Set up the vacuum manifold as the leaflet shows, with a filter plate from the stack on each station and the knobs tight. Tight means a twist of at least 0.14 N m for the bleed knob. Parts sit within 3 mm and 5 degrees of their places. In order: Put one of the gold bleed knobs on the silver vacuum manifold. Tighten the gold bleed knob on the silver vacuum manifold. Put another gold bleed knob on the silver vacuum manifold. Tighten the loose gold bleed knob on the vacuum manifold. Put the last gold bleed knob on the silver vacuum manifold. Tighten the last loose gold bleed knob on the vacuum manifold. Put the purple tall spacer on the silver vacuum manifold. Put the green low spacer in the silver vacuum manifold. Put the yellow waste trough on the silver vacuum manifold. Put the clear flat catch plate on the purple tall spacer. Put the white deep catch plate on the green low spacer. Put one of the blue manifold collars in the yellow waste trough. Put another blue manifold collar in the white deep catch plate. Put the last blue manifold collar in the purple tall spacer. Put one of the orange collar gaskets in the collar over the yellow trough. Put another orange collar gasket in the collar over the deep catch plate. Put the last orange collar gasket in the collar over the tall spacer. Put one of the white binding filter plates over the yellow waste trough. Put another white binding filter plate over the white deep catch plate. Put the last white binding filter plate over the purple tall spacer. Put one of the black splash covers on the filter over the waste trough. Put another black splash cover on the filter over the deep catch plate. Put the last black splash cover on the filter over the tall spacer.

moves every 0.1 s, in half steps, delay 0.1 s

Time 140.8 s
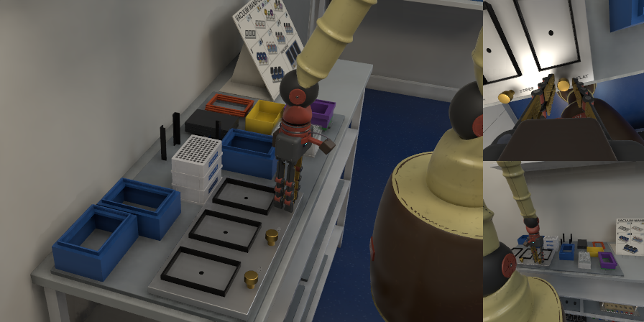C532 R534706541500600500529500596039e587545533

R502496501500382500500
R501498503500382500500
R502498501500380500500
R502498501500380500500
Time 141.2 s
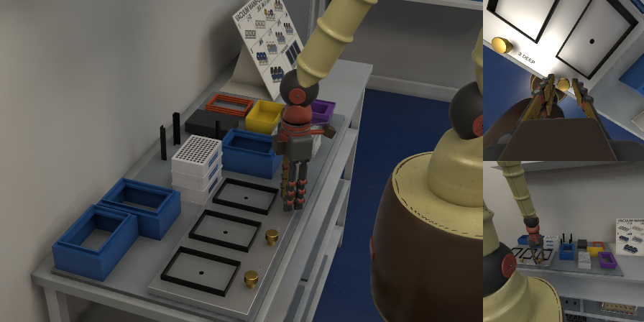C532 R535705541500600500449500586039e586545533

R502498501500380500500
R502498501500384500500
R502498501500398500500
R503496499502420501500
